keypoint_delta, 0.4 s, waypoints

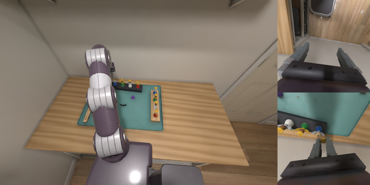R -228 635 662, -6 98 20, -96 0 -28, 20. L -468 521 -132, 0 100 0, -7 0 -100, 94. Base. Head -86 52. Camera 1596, 0 79 61, 100 0 0

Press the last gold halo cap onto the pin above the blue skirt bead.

R519517516492500498507500503 L500500500 B500500500 E501500
